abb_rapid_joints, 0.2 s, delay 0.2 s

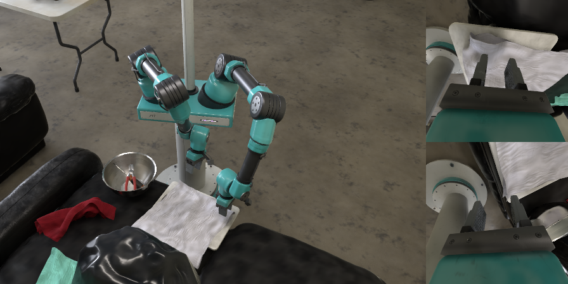R joints -32 80 137 -131 46 112, 320 67 611, 26 -15 -95, 82 -48 30, 50. L joints 16 64 99 114 -18 112, 542 248 597, 6 -3 -100, 91 -41 7, 35. Camera 1647 305 2057, -72 -8 -69, -12 99 1
T_ROB_R: MoveAbsJ [-32.1,79.5,136.5,-131.3,45.7,111.6], vmax, fine, tool0;
T_ROB_R: g_MoveTo 49.9;
T_ROB_L: MoveAbsJ [16.2,64.3,99.2,114.3,-18.1,112.4], vmax, fine, tool0;
T_ROB_L: g_MoveTo 35.1;

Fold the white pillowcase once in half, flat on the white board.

T_ROB_L: MoveAbsJ [12.1,68.4,86.3,133.7,-23.3,97.0], vmax, fine, tool0;
T_ROB_L: g_MoveTo 35.0;
